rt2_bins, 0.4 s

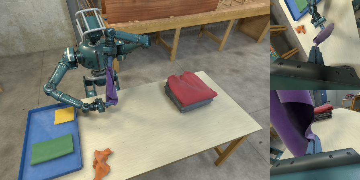R 445 41 938, -13 97 -20, 99 13 0, 2. L 398 71 1279, 39 -16 -91, -72 57 -41, 2. Base. Camera 1326 -28 1938, -68 20 -70, 29 96 0

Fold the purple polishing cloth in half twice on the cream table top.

0 124 96 144 98 121 119 255 129 146 110 137 126 81 255 128 128 128
